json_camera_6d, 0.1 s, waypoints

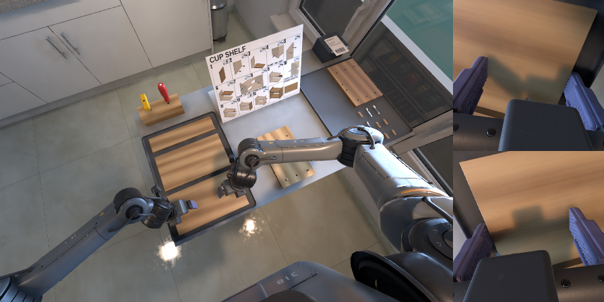R 20 157 790, -16 39 91, -90 31 -29, 94. L -172 234 763, 16 26 95, -91 42 4, 94. Base. Camera 833, 0 -33 -94
{"right": {"position": [0.020, 0.157, 0.790], "rotation": [0.396, 0.867, -0.304, -0.904, 0.310, -0.295], "gripper": 0.094}, "left": {"position": [-0.172, 0.234, 0.763], "rotation": [0.393, 0.868, -0.303, -0.905, 0.423, 0.037], "gripper": 0.094}, "base": [0.000, 0.000, 0.000]}

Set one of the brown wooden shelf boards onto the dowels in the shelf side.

{"right": {"position": [0.012, 0.155, 0.775], "rotation": [0.389, 0.870, -0.303, -0.901, 0.291, -0.321], "gripper": 0.094}, "left": {"position": [-0.165, 0.225, 0.750], "rotation": [0.395, 0.869, -0.299, -0.898, 0.433, 0.071], "gripper": 0.094}, "base": [0.000, -0.001, 0.000]}
